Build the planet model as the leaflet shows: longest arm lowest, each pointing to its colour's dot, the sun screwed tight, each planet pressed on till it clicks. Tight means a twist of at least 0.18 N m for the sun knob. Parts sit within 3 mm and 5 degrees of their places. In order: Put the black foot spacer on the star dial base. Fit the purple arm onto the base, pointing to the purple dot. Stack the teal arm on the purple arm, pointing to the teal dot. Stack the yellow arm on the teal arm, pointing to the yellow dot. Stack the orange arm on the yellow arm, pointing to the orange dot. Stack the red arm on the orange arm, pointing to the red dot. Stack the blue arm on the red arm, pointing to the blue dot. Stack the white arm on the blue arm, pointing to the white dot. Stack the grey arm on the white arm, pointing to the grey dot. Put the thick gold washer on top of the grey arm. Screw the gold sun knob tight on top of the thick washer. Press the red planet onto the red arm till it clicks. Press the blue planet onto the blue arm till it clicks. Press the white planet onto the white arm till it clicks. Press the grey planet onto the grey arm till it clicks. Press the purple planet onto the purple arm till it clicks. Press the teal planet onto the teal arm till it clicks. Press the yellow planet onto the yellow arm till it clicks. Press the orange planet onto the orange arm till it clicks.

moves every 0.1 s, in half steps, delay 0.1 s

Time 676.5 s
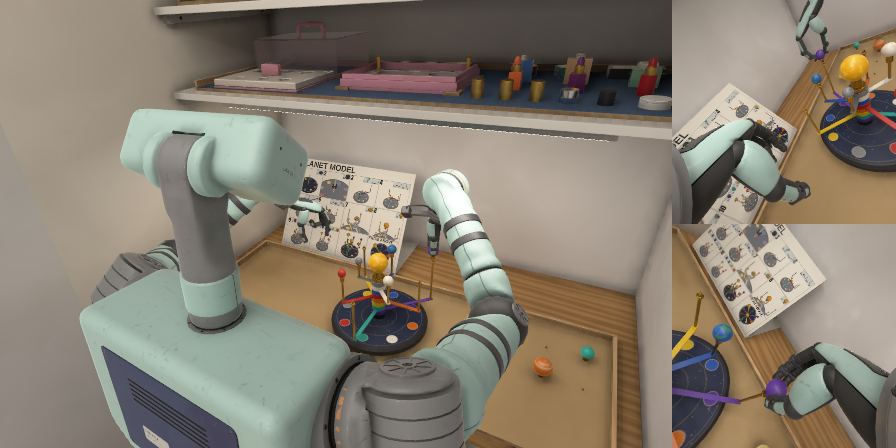C528 R551634463495599489521511597018t513522604i520552606m505553605e558619378 L479634486508599485411500454031t513491605i513431605m505464563e398627452

R500498496
hold
hold
R501498497t502519494i498488496m499494498
R501500497
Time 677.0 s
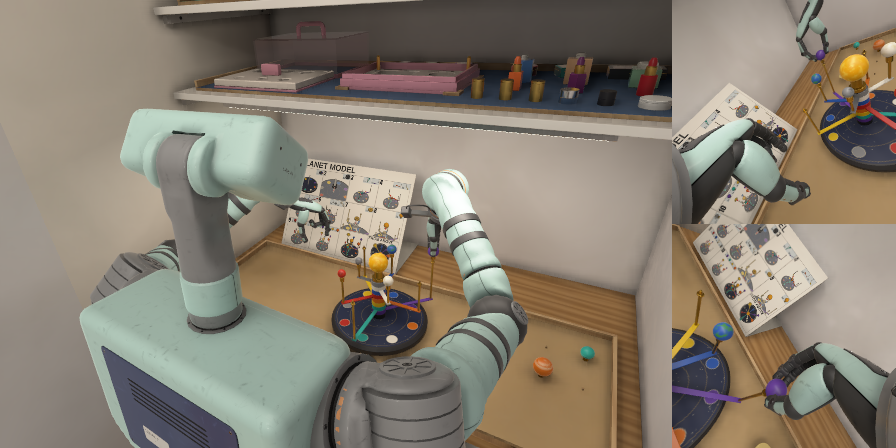C528 R551635463496599488521512597018t513522604i520552606m505553605e558619379 L479634486508599485411500454031t513491605i513431605m505464563e398627452

R500500496
R500500496
hold
R501500497
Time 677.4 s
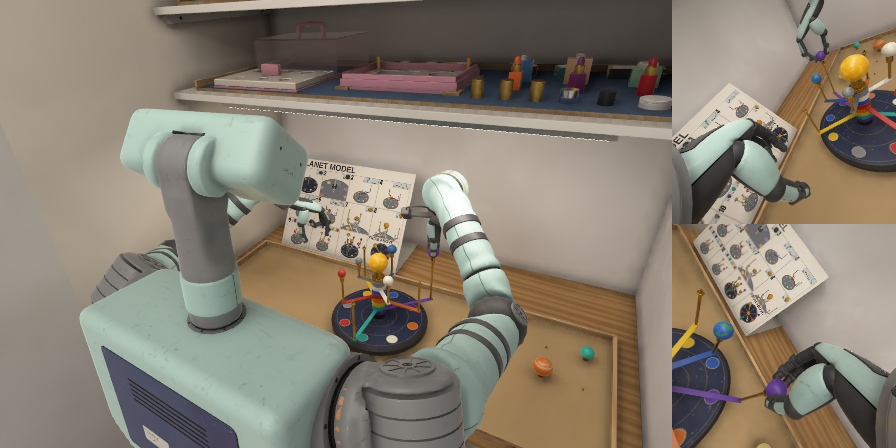C528 R551635463495599488521512597018t513522604i520552606m504553605e558619379 L479634486508599485411500454031t513491605i513431605m505464563e398627452

R501502497
hold
R502500495
R502500495
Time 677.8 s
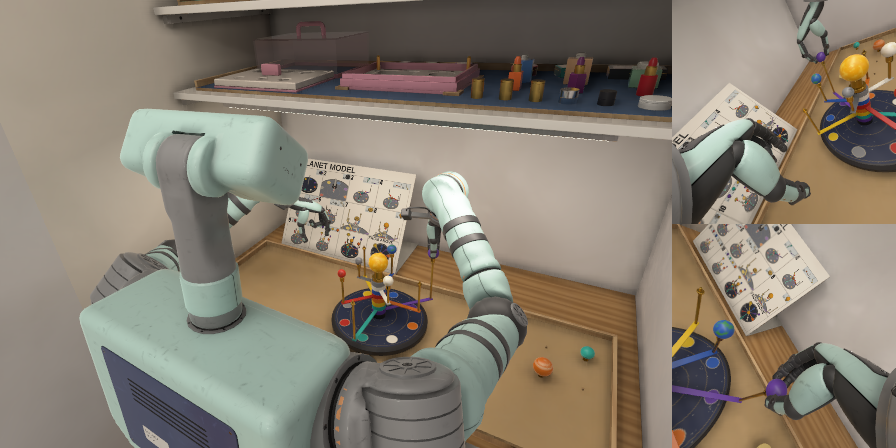C528 R551636463496599488521512597018t513522604i520552606m504553605e558619378 L479634486508599485411500454031t513491605i513431605m505464563e398627452

R500500496
hold
hold
hold
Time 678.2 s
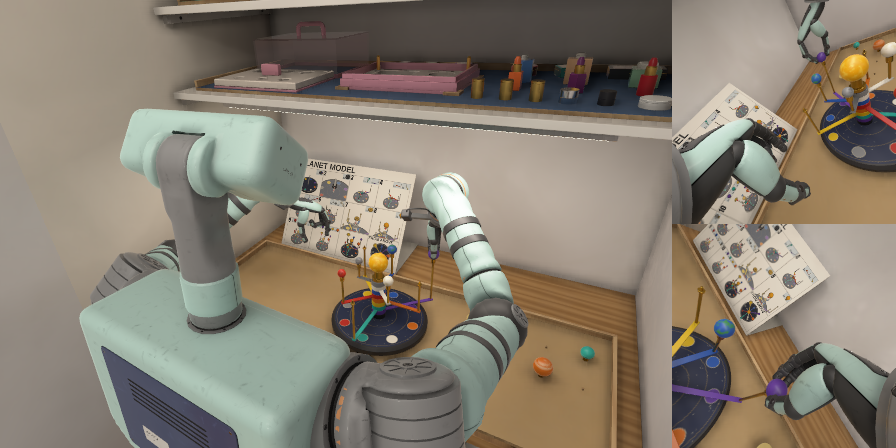C528 R551636463496599488521512597018t512522604i520552606m504554605e558620378 L479634486508599485411500454031t513491605i513431605m505464563e398627452

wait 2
R501498497
hold
R500494496
hold
R501494497t502518494i498487495m501494498
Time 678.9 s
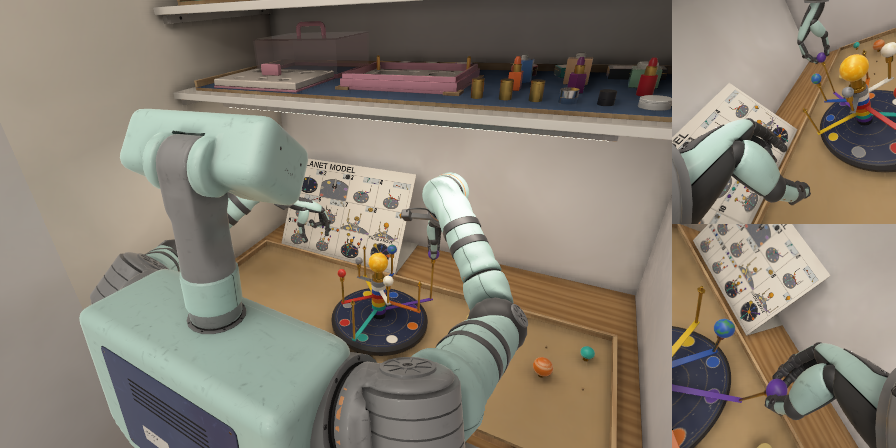C528 R551636463495599488521512597018t512522604i520553606m504554605e558620378 L479634486508599485411500454031t513491605i513431605m505464563e398627452

R501494497
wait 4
Rt501509498i499493498m500497499
Rt499500500i500499500m500499500
Rt500499500i500501500m500501500
Rt500499500i500502500m500502500
Rt500499500i500502500m500503500
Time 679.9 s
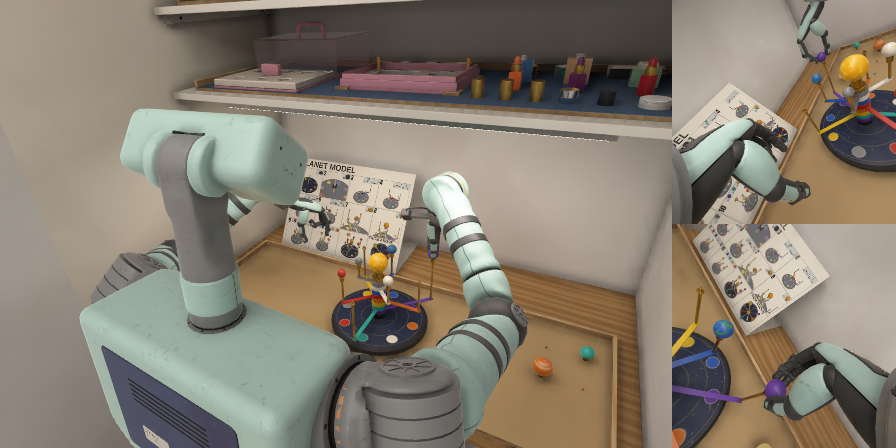C528 R551636463496599488521512597021t513520605i521554606m506554606e558619378 L479634486508599485411500454031t513491605i513431605m505464563e398627452

R500496496t500498500i500503500m500503500
Rt500492499i500511499m500509499
Rt500492500m500509500
Rt500495500
Ri499503500
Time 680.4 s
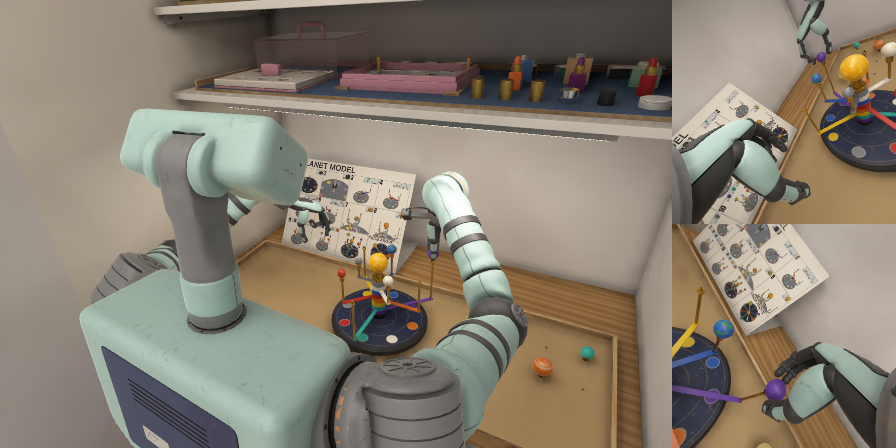C528 R551636463496599488521512597035t513515604i521562605m506562605e558619378 L479634486508599485411500454031t513491605i513431605m505464563e398627452

Rm500501500
hold
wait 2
R500490496
R500476496
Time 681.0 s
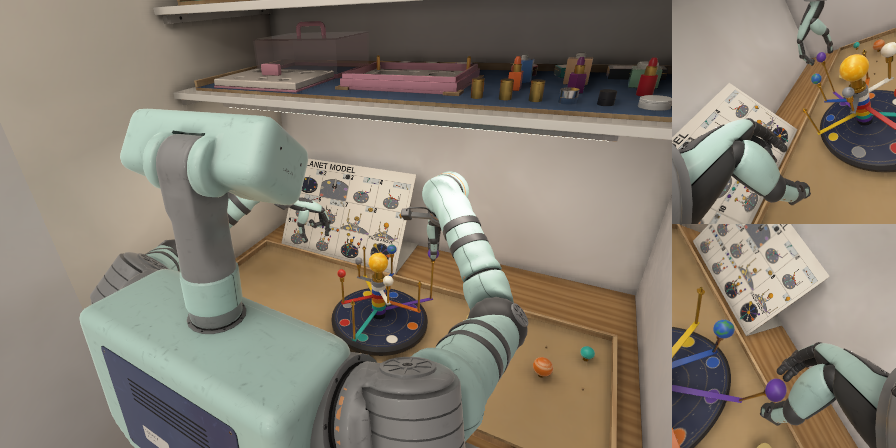C528 R551636463495599488521512597040t512513604i520565605m506565605e558619378 L479634486508599485411500454031t513491605i513431605m505464563e398627452

R507466492504504500500
R519458480510510497500
R528466473511514496500
R532482471513516495500e519518476
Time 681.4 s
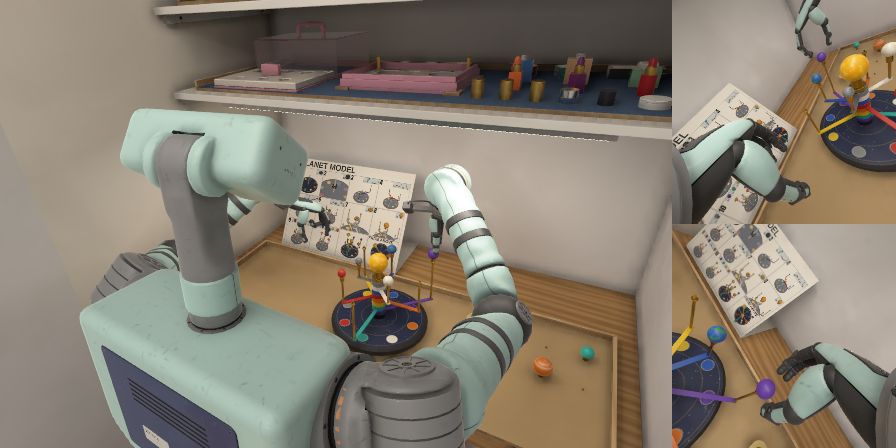C528 R552630462496600492525508597040t512513604i520565605m506565605e560618377 L479634486508599485411500454031t513491605i513431605m505464563e398627452

R527494474510514494500
R520498482507508496500
R510498490503504498500
hold
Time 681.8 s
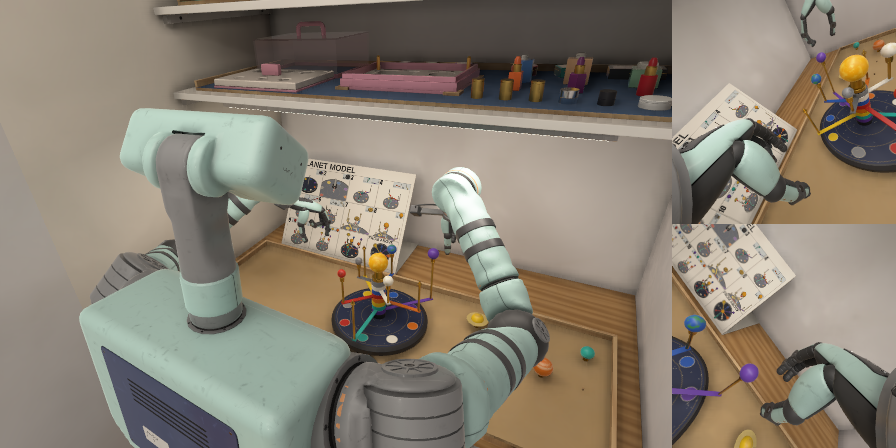C528 R558628457499600501534500594040t512513604i520565605m506565605e564621372 L479634486508599485411500454031t513491605i513431605m505464563e398627452

hold
hold
R510502494500502500500
R554522486502512503500e508520482
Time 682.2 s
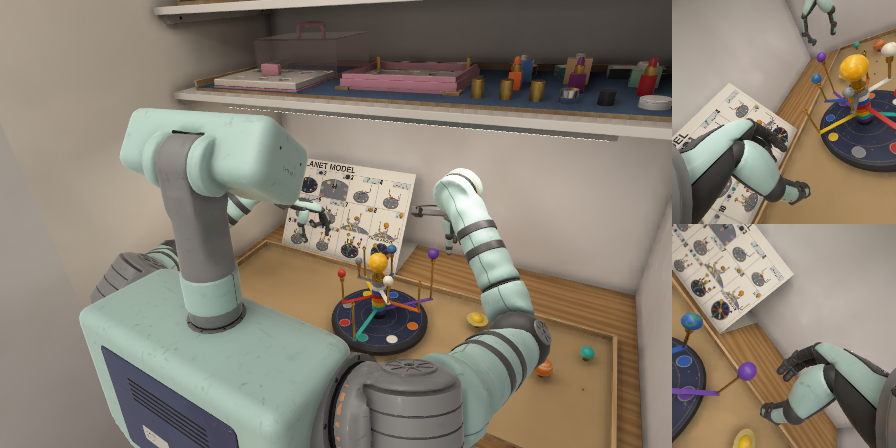C528 R559628457500600501535499594040t512513604i520565605m506565605e565622372 L479634486508599485411500454031t513491605i513431605m505464563e398627452

R628556463505530509500e518546454
R701594425505546509500e526566424
R741622377502554503500e527574400
R733628338497554495500e520568393
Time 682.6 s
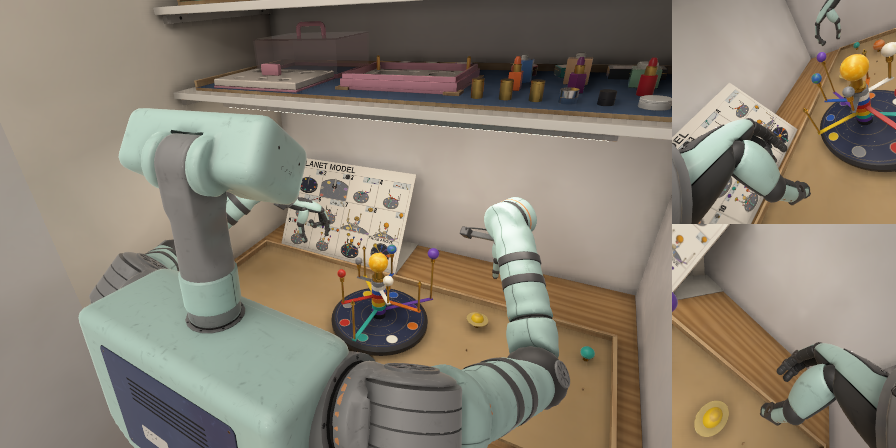C528 R592644445495600504558500582040t513513604i520565605m506566605e569631361 L479634486508599485411500454031t513491605i513431605m505464563e398627452

R684606338492546491500e512552406
R609564384492530491500e505528440
R543526446496514493500e500512475
R508504486
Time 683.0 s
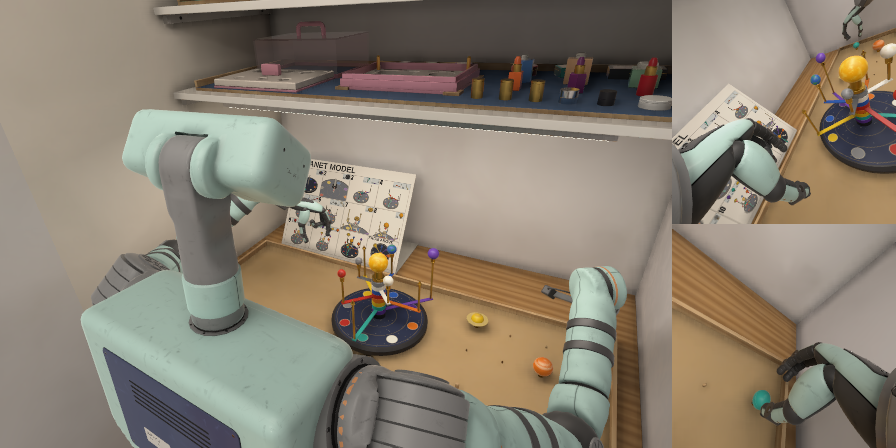C528 R626664416499600501578500562040t513513604i520565605m506566605e572642342 L480634485508599485411500454031t513491605i513431605m505464563e398627452

hold
hold
hold
hold
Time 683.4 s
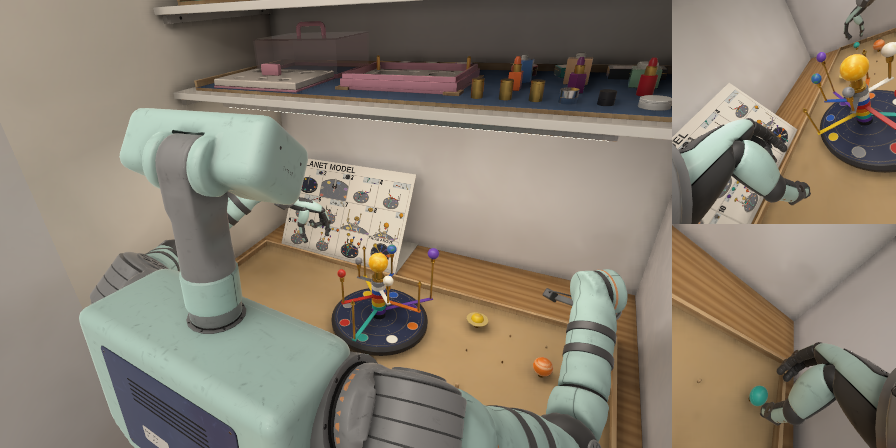C528 R627664416500600501579499561040t513513604i520565605m506566605e572642341 L479634486508599485411500454031t513491605i513431605m505464563e398627452

R498502497
R497508499
R497520499
R497530499
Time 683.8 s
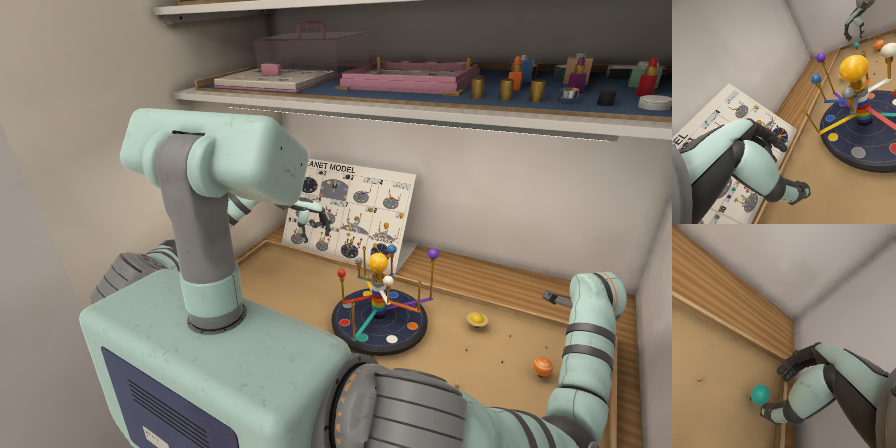C528 R627666416501600501579499561040t513513604i520565605m506566605e571643341 L479634486508599485411500454031t513491605i513431605m505464563e398627452

R497532499
R499526498500500500500
R499516498
R497508499
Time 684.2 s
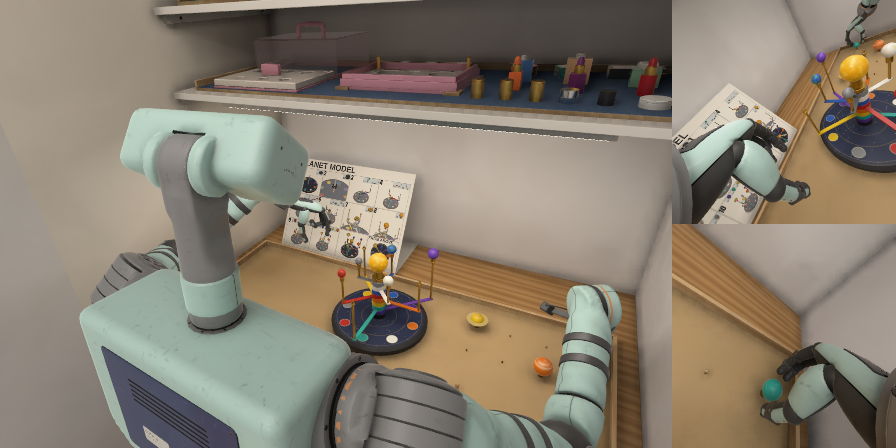C528 R627673416500600500579500561040t513513604i520565605m506566605e570645340 L479634486508599485411500454031t513491605i513431605m505464563e398627452

hold
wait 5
R497496499
hold
hold
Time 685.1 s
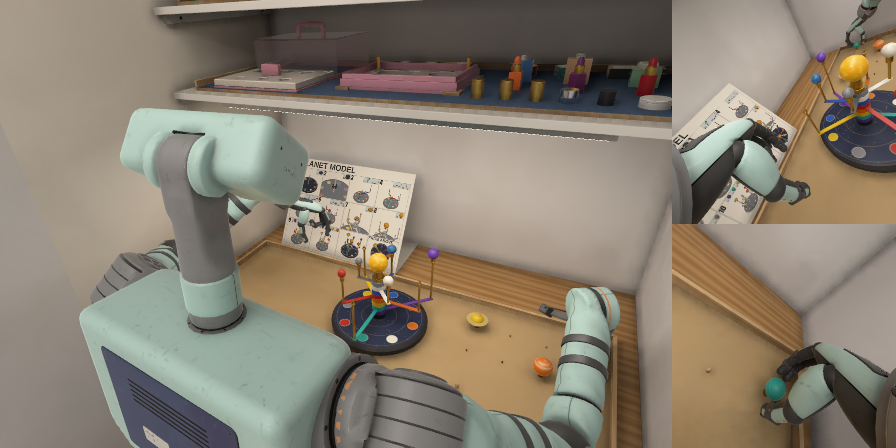C528 R626674417500600500579500561040t513513604i520565605m506566605e570645340 L479634486508599485411500454031t513491605i513431605m505464563e398627452

hold
Rt500505500i500495500m500495500
R500498496
Rt500505500i500495500m500495500
R499498498t500505500i500495500m500494500
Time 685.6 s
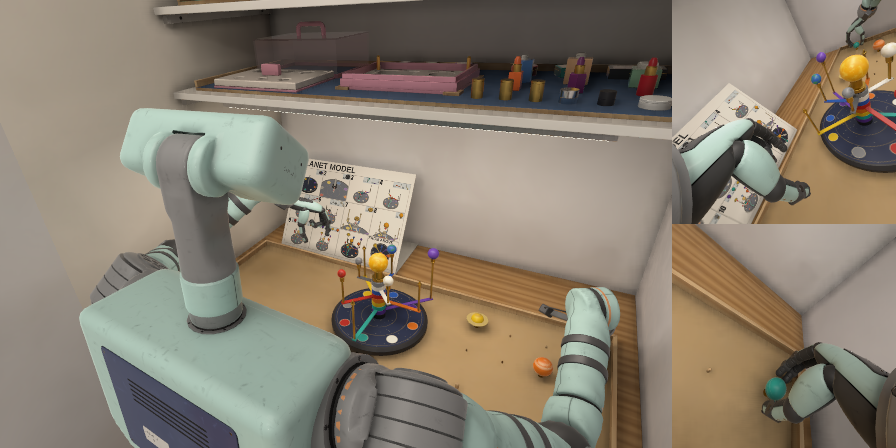C528 R626674416500600500579500561032t513516605i520561605m506562605e570645340 L479634486508599485411500454031t513491605i513431605m505464563e398627452

Rt500504500i500495500m500494500
Rt500504500i500495500m500494500
Rt500504500i500495500m500494500
Rt500505500i500495500m500494500
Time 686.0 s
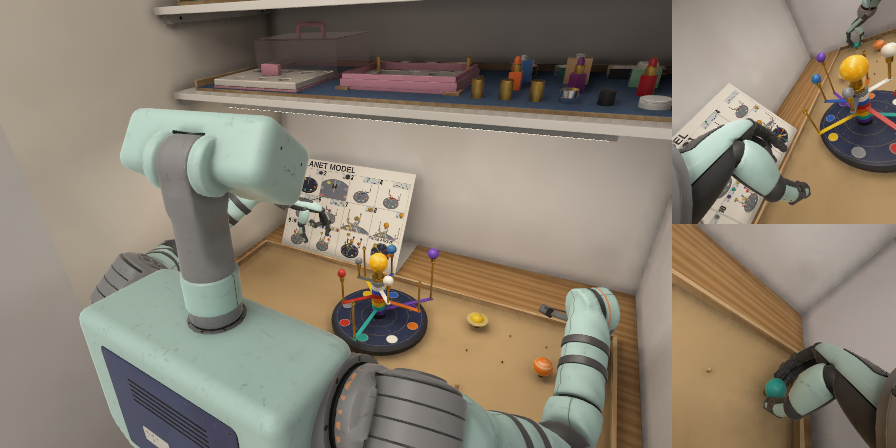C528 R626674416500600500579500561023t513520605i520556605m506555606e570645340 L479634486508599485411500454031t513491605i513431605m505464563e398627452

Rt500504499i500498499m500498499
Rt501512497i499496498m499495497
Rt502519494i499493497m499493496
Rt502519494i499492498m499492496
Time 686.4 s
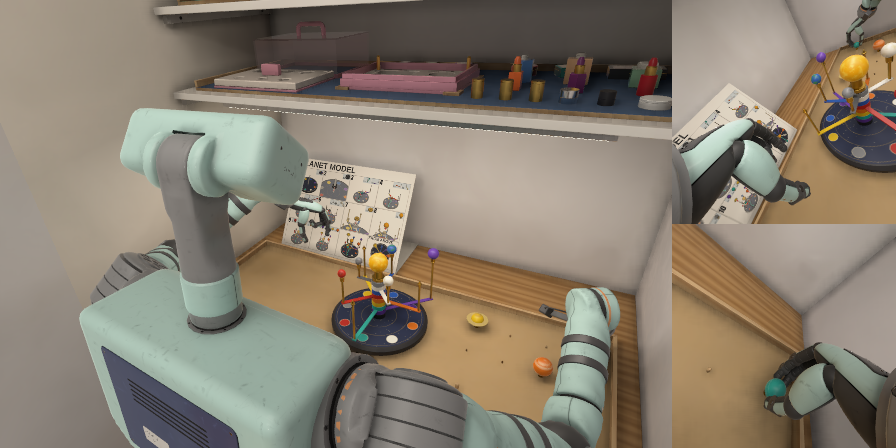C528 R626674416500600500579500561020t513522605i520555605m505554605e570645340 L479634486508599485411500454031t513491605i513431605m505464563e398627452

Rt501519494i499491498m500491497
hold
R499494498
R499484498i499491497m500491496
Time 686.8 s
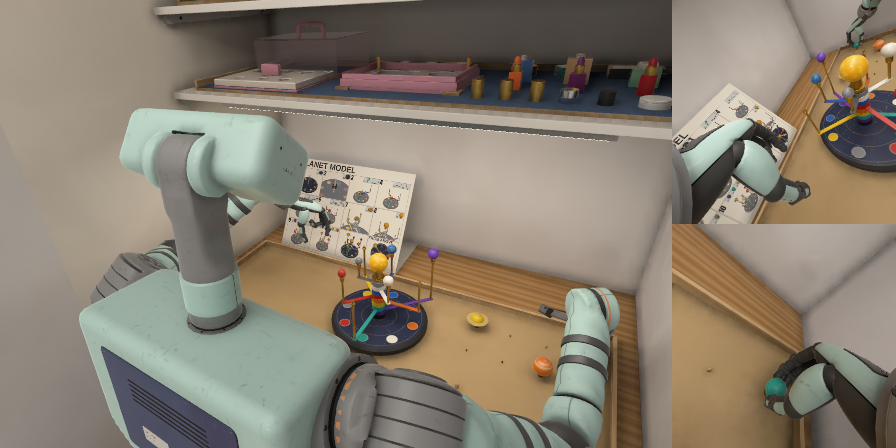C528 R626674416500600500579500561018t513523604i520554605m505553605e570645340 L479634486508599485411500454031t513491605i513431605m505464563e398627452

R496470497
R487448498500496500500
R474430499500488500500
R453432501498480501500
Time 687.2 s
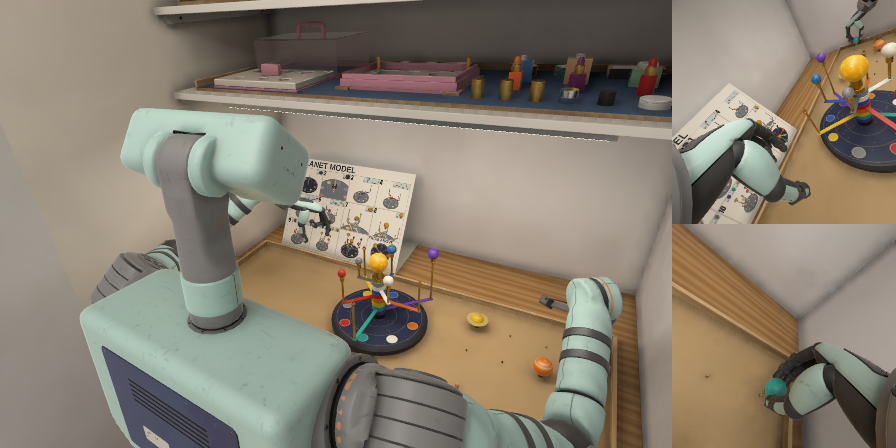C528 R625666416500600500577499563018t513522604i520554605m506553605e570644340 L479634486508599485411500454031t513491605i513431605m505464563e398627452

R435444502499472503500
R429456503499468503500
R426466503499468503500
R424472503497468504500
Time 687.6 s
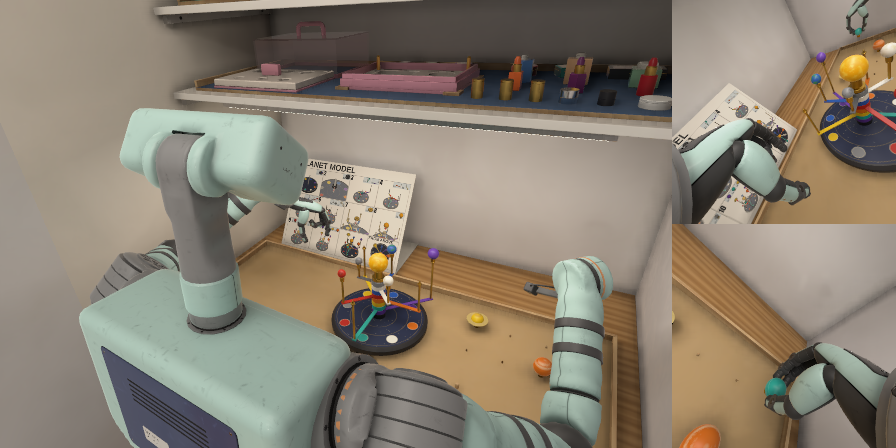C528 R611655417500600500562500578018t513522604i520554605m506553605e570645339 L479634486508599485411500454031t513491605i513431605m505464563e398627452

R426474503497466504500
R424476503499466503500
R423478502499466503500
R422478500497466502500
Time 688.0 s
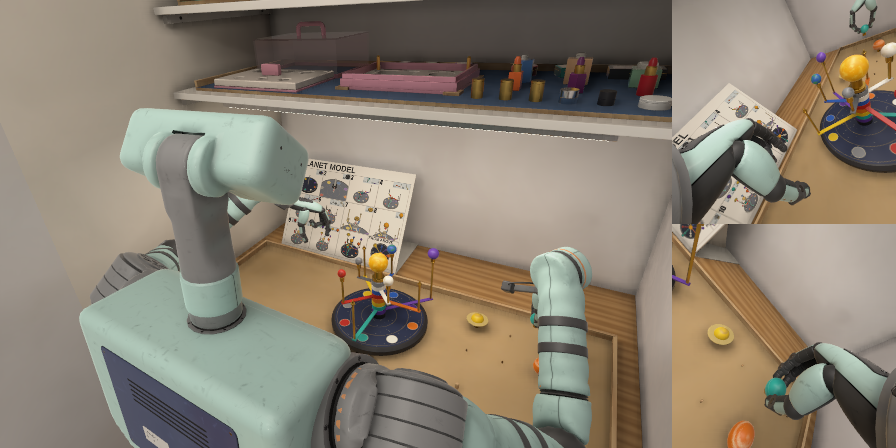C528 R594650418499600499541501591018t513523604i520554605m506553605e569647339 L479634486508599485411500454031t513491605i513431605m505464563e398627452

R422478500497468502500
R423478502497468504500
R425476501497466504500
R425476501499466503500
